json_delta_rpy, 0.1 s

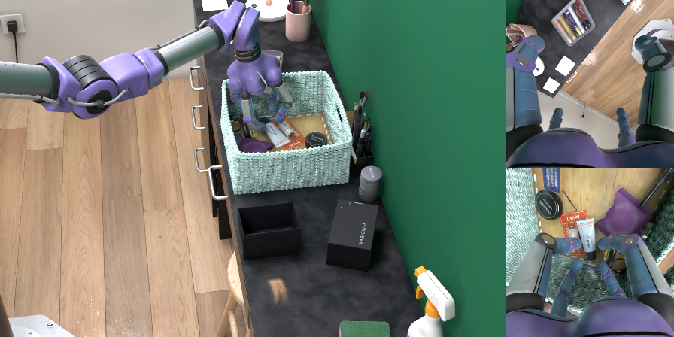R 777 -131 65, 20 -12 -97, -54 81 -21, 48, tips 0 -34 179, 34 0 179, 0 34 179, -34 0 179. L 785 180 338, 0 0 -100, -45 -89 0, 195, tips 0 110 179, 110 0 179, 0 -110 179, -110 0 179. Camera -45 -1481 1367, 37 63 -68, 86 -50 0

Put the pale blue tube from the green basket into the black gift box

{"right": {"position": {"x": 2.5, "y": -1.2, "z": -7.9}}}
